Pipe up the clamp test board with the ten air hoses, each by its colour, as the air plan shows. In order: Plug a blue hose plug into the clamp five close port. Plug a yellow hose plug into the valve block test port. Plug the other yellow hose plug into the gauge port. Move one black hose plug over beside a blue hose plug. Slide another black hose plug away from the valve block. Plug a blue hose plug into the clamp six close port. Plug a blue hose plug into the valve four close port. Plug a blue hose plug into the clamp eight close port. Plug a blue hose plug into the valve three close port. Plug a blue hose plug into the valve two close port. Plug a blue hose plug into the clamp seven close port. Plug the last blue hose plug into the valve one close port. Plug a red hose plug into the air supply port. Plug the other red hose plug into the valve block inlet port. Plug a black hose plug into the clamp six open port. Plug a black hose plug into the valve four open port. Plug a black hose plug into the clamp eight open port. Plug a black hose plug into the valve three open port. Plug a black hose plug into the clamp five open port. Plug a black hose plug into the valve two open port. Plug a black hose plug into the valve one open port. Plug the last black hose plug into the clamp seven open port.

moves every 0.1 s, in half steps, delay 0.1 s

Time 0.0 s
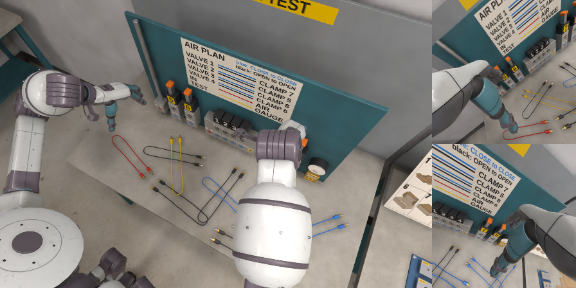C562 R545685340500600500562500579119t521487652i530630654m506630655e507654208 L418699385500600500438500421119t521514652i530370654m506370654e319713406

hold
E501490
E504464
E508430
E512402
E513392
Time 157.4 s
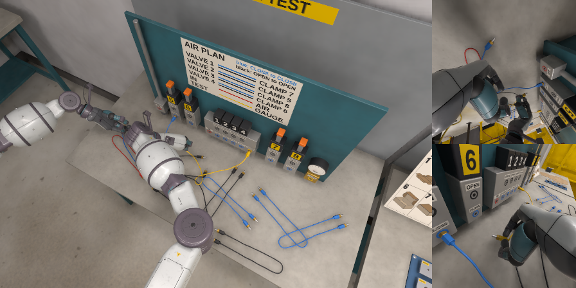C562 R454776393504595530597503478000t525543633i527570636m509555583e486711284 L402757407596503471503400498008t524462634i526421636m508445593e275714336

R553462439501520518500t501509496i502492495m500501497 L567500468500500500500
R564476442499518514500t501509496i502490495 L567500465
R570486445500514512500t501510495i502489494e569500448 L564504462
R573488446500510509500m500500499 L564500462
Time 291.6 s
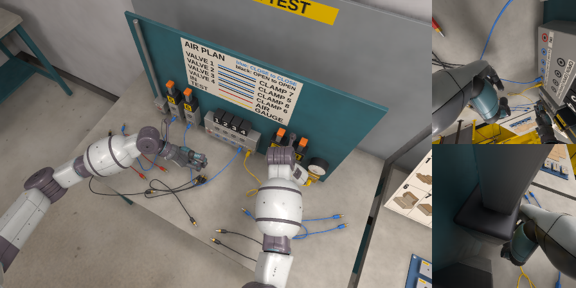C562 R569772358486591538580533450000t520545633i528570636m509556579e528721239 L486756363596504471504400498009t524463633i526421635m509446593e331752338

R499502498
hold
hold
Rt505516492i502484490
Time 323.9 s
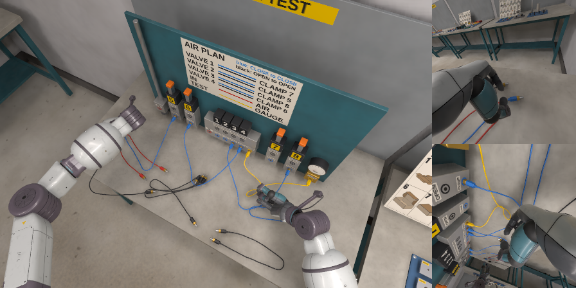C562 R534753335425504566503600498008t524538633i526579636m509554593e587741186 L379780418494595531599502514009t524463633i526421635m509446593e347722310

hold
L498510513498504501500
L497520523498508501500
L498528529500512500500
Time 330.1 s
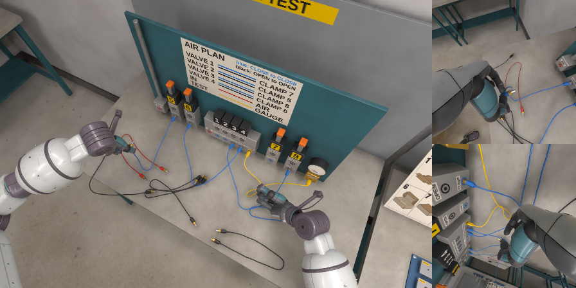C562 R534753334425504566503600498008t524538633i526579636m509554593e587740186 L416735364547588508585458467000t525457633i528431636m509444579e319708297

L585518480491508489500
L586520486492508491500
L585526489492508491500
L586526493492508491500
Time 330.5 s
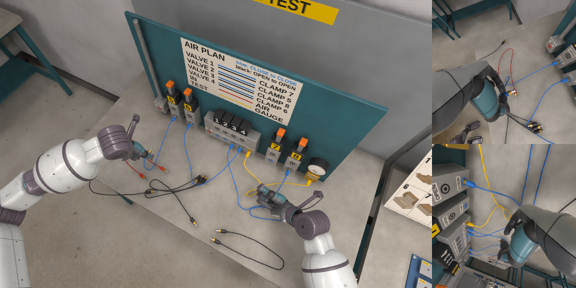C562 R534753335425504566503600498008t524538633i526579636m509554593e586740186 L434739361553585501580451465000t525457633i528431636m509444579e329712303

L587528499492506491500e555522529
L587528504494506490500
L586530506495508491500
L585534505495506491500
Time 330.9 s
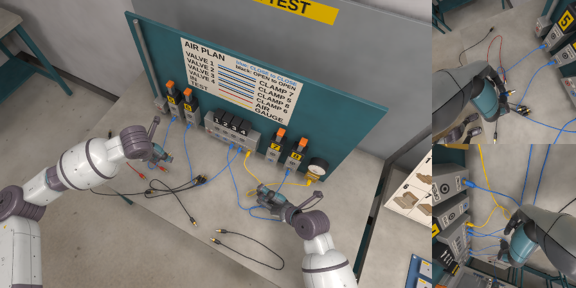C562 R534753335425504566503600498008t524538633i526579636m509554593e587740186 L452744361558581494575444464000t525457633i528431636m509444579e341716309

L583538504495504491500
L581538505496500493500
L579534510497496495500e563518517
L578534511498494497500
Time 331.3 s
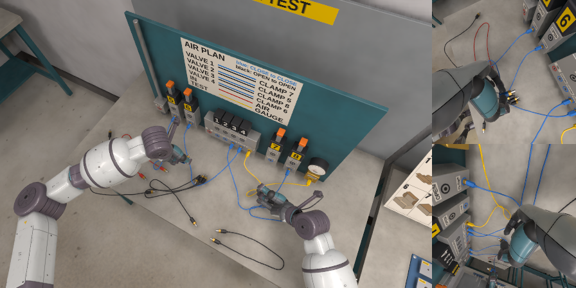C562 R534753335425504566503600498008t524538633i526579636m509554593e587740186 L469752362561578490572440465000t525457633i528431636m509444579e355722313

L574540513498494497500
L572550514497494495500
L569550525497494495500
L567544538498494497500
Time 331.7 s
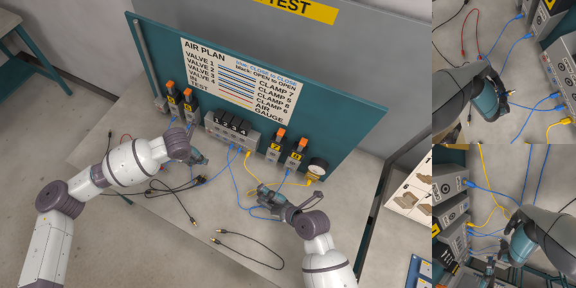C562 R534753335425504566503600498008t524538633i526579636m509554593e587740186 L484761365564576490571437470000t525457633i528431636m509444579e368727315

L560540553502500495500e561510507
L552538563505504493500
L537532566507508492500
L524524560507508492500
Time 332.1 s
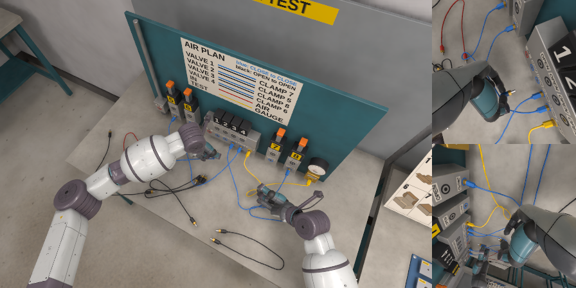C562 R534753335425504566503600498008t524538633i526579636m509554593e587740186 L495769377566574489568434467000t525457633i528431636m509444579e380729316

L514516549508506493500
L508510535507504496500
L504504519
hold
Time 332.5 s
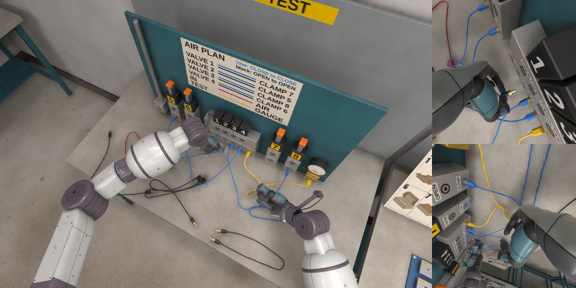C562 R534753335425504566503600498008t524538633i526579636m509554593e587740186 L498771384568572489565433463000t525457633i528431636m509444579e384729316

L500500500
hold
L501500502
L506498510496496500500
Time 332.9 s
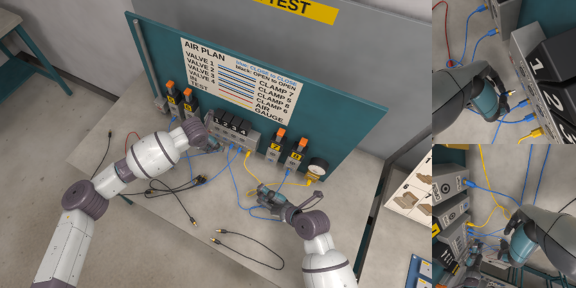C562 R534753335425504566503600498008t524538633i526579636m509554593e587740186 L498771385568572489565434462000t525457633i528431636m509444579e384729316

L510498517492496502500e532484507
L514498520493496504500
L510500517
L507498512
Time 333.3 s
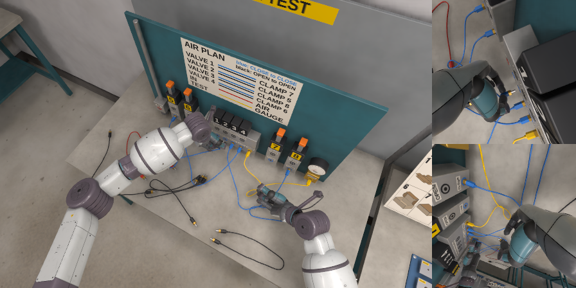C562 R534753335425504566503600498008t524538633i526579636m509554593e587740186 L500771388567573488567433467000t525457633i528431636m509444579e390727317

L505498509
L504500507
L504502507
L505500509
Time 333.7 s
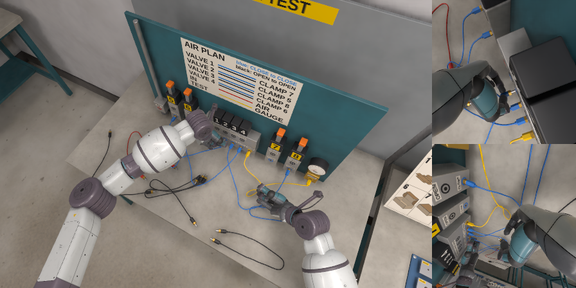C562 R534753335425504566503600498008t524538633i526579636m509554593e587740186 L501771390567573488567433467000t525457633i528431636m509444579e392726317

L505500509
hold
hold
hold
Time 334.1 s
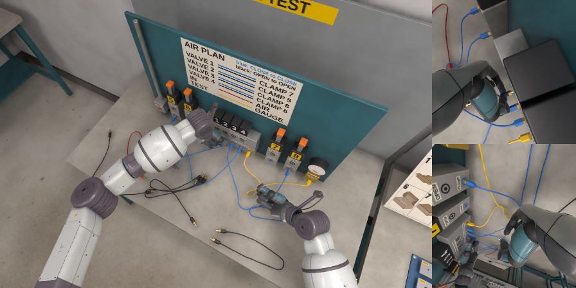C562 R534753335425504566503600498008t524538633i526579636m509554593e587740186 L501771391567573488567433467000t524457633i528431636m509444579e393726317

L502498503502500499500t501487494i501513492
L503496505503498498500t503482491i503518489
L503498505505496497500t503481490i504519488
L505500504505496497500
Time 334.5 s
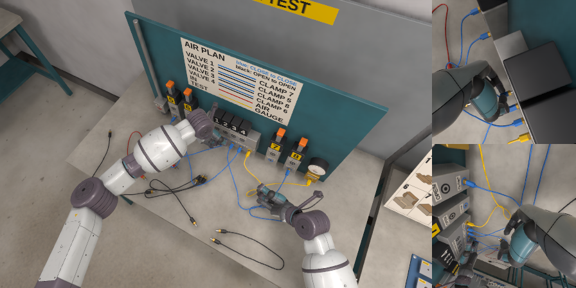C562 R534753334425504566503600498008t524538633i526579636m509554593e587740186 L501771391568573490567433467000t524456633i527430636m509444579e393726317

L505500509503496498500
L507498512
L509498516
L510500517
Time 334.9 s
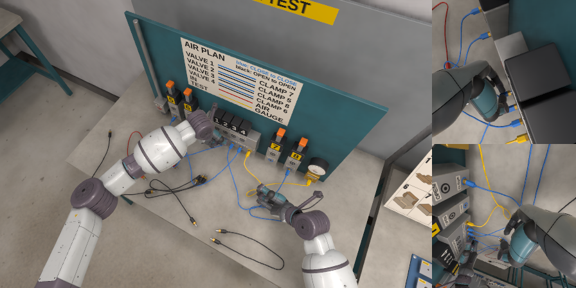C562 R534753334425504566503600498008t524538633i526579636m509554593e587740186 L502771392569572493567433467000t523456633i527430637m509444579e393727317

L511500519
L510500517
L509500516
hold
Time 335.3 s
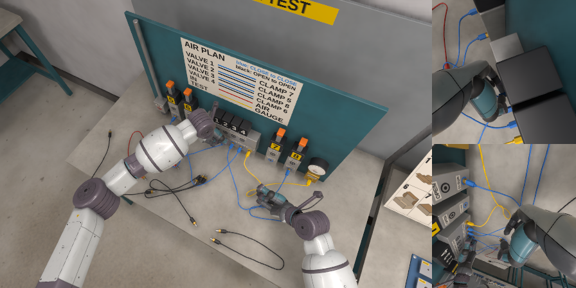C562 R533753334425504566503600498008t524538633i526579636m509554593e587740186 L503771394569572493567433467000t520455632i527430637m509444579e395726317

hold
L505500509
L502500503
L500498500
L498498497
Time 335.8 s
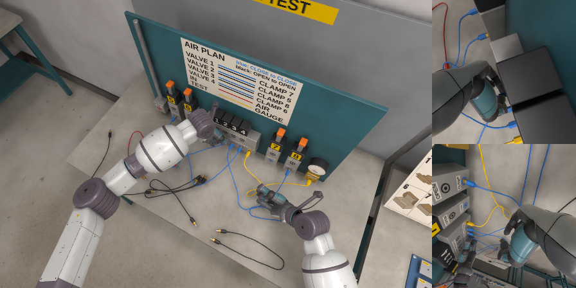C562 R534753334425504566503600498008t524538633i526579636m509554593e587740186 L503771394569572493567433467000t520455632i528430637m509444579e394727317

L500498496
hold
L501498497
hold
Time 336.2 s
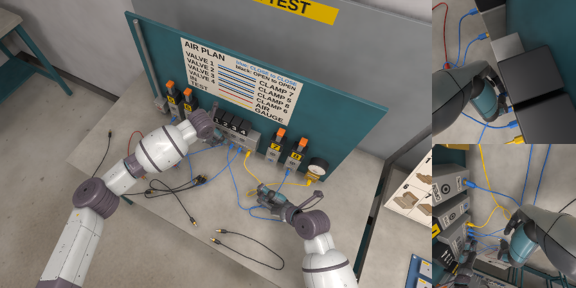C562 R534753335425504566503600498008t524538633i526579636m509554593e587740186 L503771393569572493567433467000t521455633i528430637m509444579e394727317

Lt504486493i503516491
Lt501495498i500506497
Lt500501500i501500500
Li501499500
Lt500501500
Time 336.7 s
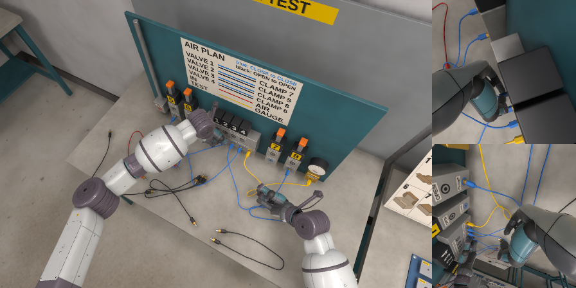C562 R534753335425504566503600498008t524538633i526579636m509554593e587740186 L503771393569572493567433467000t521456633i527429637m509444579e394727317

Lt500501500i500499500
Lt500504500i500497500
Lt501507500i499491499m500501504
Lt502506500i499490498m500501508
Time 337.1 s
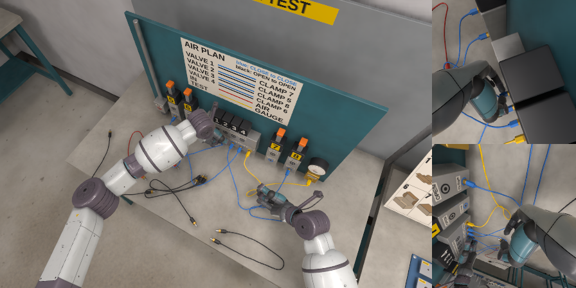C562 R534753335425504566503600498008t524538633i526579636m509554593e587740186 L503771393569572493567433467005t522460633i527425637m509445580e394727317

Lt502503500i499495498m500502509
Lt501500500i499500499m499500508
Lt501499500m499500506
Li500502500
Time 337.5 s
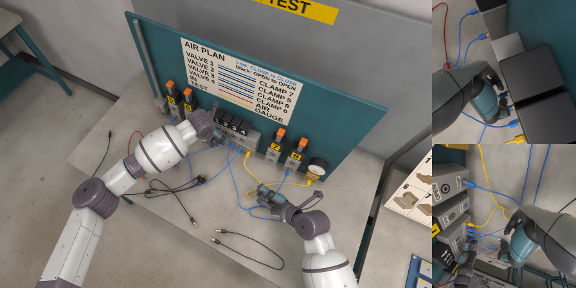C562 R534753335425504566503600498008t524538633i526579636m509554593e587740186 L503771393569572493567433467009t523463633i526420635m508446591e394727317

hold
Lm500500501
L497498499
L490492499
L480484497
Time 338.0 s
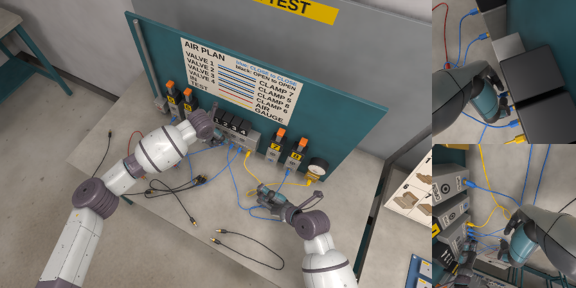C562 R534753335425504566503600498008t524538633i526579636m509554593e587740186 L502771393569572493567433467008t524462633i526421635m508446592e393727317

L470476492
L464474486e455490502
L462474478
L464478472
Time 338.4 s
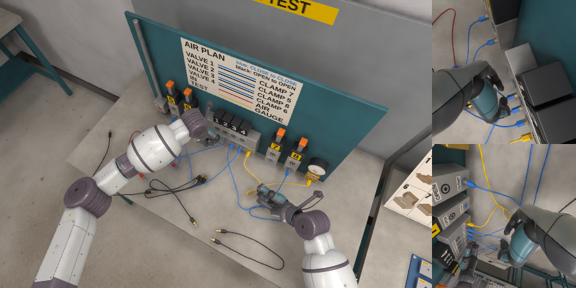C562 R534753335425504566503600498008t524538633i526579636m509554593e587740186 L495765390569572493567433467008t524462633i526421635m508446592e385725318

L475488480
L490496494
hold
hold
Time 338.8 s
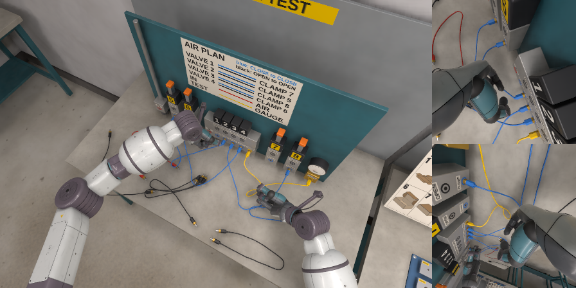C562 R534753335425504566503600498008t524538633i526579636m509554593e587740186 L492764388569572493567433467008t524462633i526421635m508446592e381726317

L500500500
hold
hold
hold
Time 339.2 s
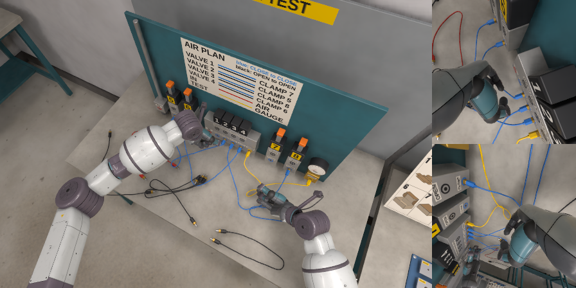C562 R534753335425504566503600498008t524538633i526579636m509554593e587740186 L492764388569572493567433467008t524462633i526421635m508446592e381726317

L500500500
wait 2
R514498492 L501490481502504503500t500504500i499496500
R528498484 L502482462504508507500t500508501i499492500
R544496475 L506472441504510511500t500511501i498490500
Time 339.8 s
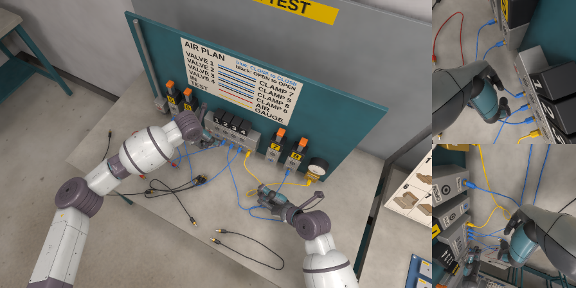C562 R536753333425504566503600498008t524538633i526579636m509554593e587740185 L492762384567574492567435464013t524466633i526418635m508446593e379725317

R549496468 L511468430505512513500t500512503i498489501
R556496466 L516466422506514515500t498511506i498490506e501478506
R557498468 L521472419507516517500t498506505
R557500468 L537480427507520517500t498503503
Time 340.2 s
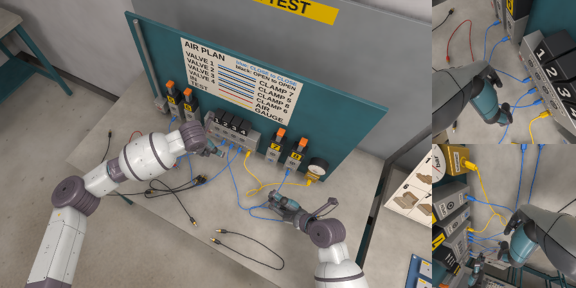C562 R547752327425504566503600498008t524538633i526579636m509554593e590739177 L494756369559581491570444455033t522479638i523404640m508446593e379722318

R557500468500498500500 L556488436509524516500
R559498471e512486468 L565496445511526512500t500501501
R559498474 L567498448514528508500
R556498473 L569502447513528507500t501501500e548490503
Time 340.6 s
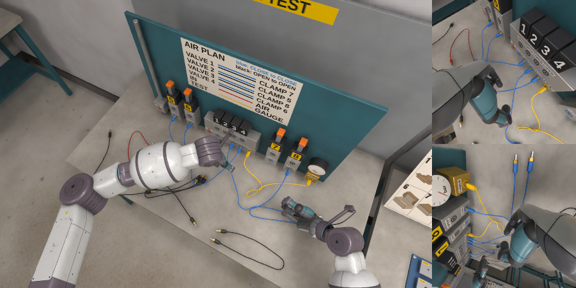C562 R559752321425503566503600498008t524538633i526579636m509554593e592737171 L506755357549586488565454439035t522480640i523404641m508446593e388720319

R555498471 L573502447512528505500t501500500
R558498472 L574506449512528505500
R558496472 L573508450512526505500
R557498470 L573510447512526505500e555494496
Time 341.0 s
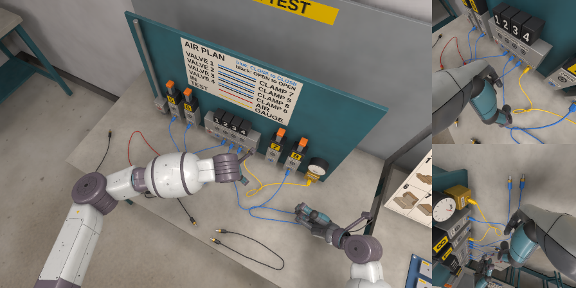C562 R570751315425503566503600498008t524538633i526579636m509554593e594736166 L520756346543589487553463424034t523480640i523404641m508446593e400719319

R560498468 L572508445512526505500
R560498468 L573508447514524504500
R559500471 L574510449514524504500e560496492
R559500474 L575510451512526505500
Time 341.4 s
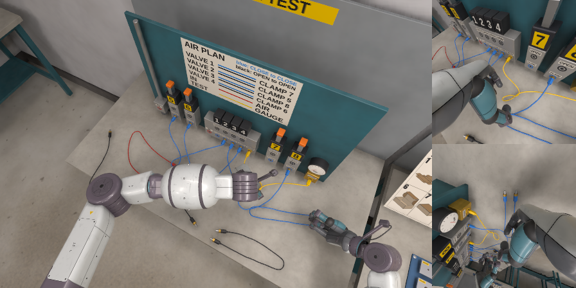C562 R583751308425504566503600498008t524538633i526579636m509554593e595734161 L535758336538592488539472412034t523480640i523404641m508446593e412718317

R559498474e507486487 L574510452512526505500
R559498474 L573514450512524505500
R559496471500498500500 L573516450511522503500e560496484
R557500470 L573518450510518501500
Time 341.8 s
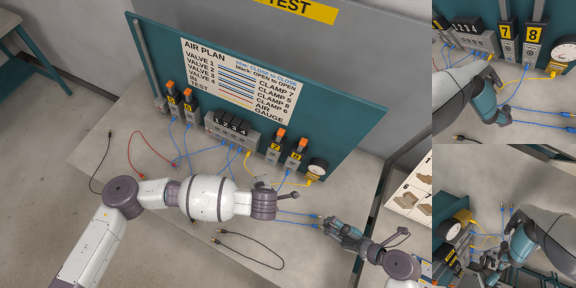C562 R595751303424503565503600498008t524538633i526579636m509554593e596732159 L550761325532594489524481405034t523480640i523404641m508446593e425717314

R556504473 L575518453509514500500
R557504475 L576518452506512499500e563504474
R560502476 L575520453506512499500
R559498474 L574520456508512498500
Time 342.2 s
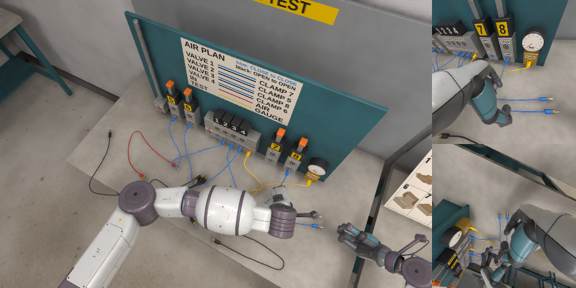C562 R607751297424503565503600498008t524538633i526579636m509554593e596731158 L565764316531595491515485402034t523480640i523404641m508446593e439718309

R556500473 L572526457506512499500e560506468
R559500474 L570524458506512499500
R559500474 L568524457506510499500
R553500477 L562526460506510499500e552508466
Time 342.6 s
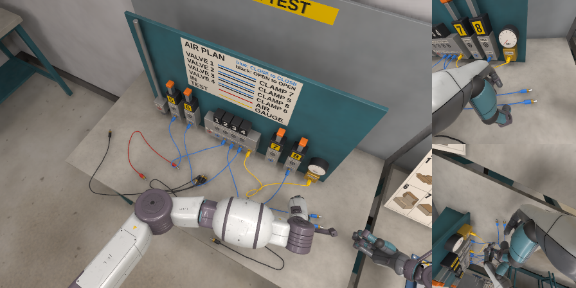C562 R619751292424503565503600498008t524538633i526579636m509554593e597729159 L580770307530595492507490401034t523480640i523404641m508446593e451719302

R546498479 L556524466506508499500
R534500483 L545518474505508497500
R523500487 L531514482
R512498493 L515506494502502499500
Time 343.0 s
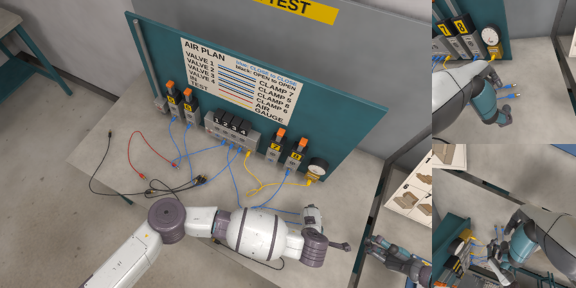C562 R626751288424503565503600498008t524538633i526579636m509554593e597728160 L590774302530595494501493400034t523480640i523404641m508446593e459720296

R503498498
L500500500
hold
hold
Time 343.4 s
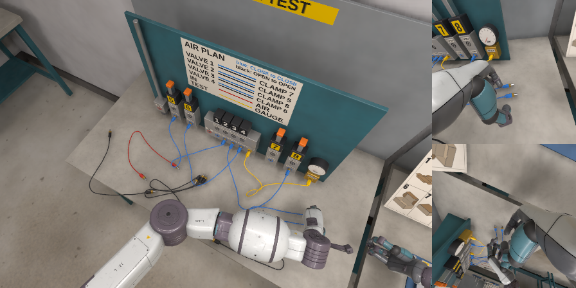C562 R627751288424503565503600498008t524538633i526579636m509554593e597728160 L590774301530595494501493400034t523480640i523404641m508446593e460721296

hold
hold
L501500502
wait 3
L507514501500502500500e505500497
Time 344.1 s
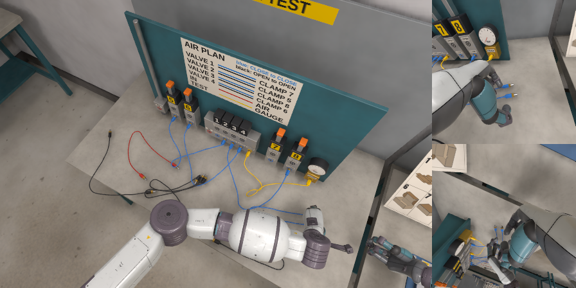C562 R627751288424503565503600498008t524538633i526579636m509554593e597728160 L590774301530595494501493400034t523480640i523404641m508446593e460721296

Re503494496 L516528500500504500500
L522538502500504500500
L522538502500504500500
L513534502
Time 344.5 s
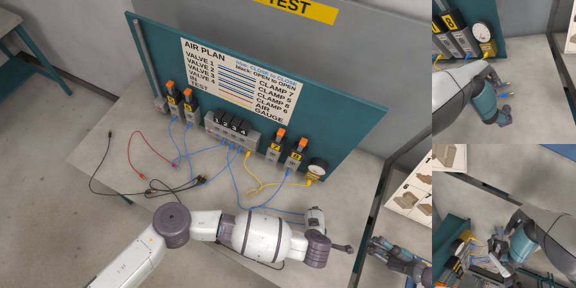C562 R627751288424504565503600498008t524538633i526579636m509554593e597727160 L594780301530595493498493400034t523480640i523404641m508446593e463723293

L504530503
L500524500
L501518497
L501510486e502500499
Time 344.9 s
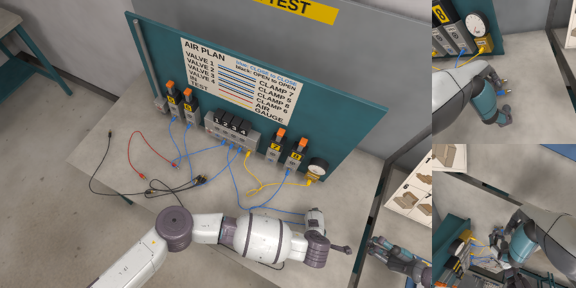C562 R627751288424504565503600498008t524538633i526579636m509554593e597727160 L595786302530595493498493400034t523480640i523404641m508446593e463726292

L497504474
R500500500 L495500466
L494500464
L494502464
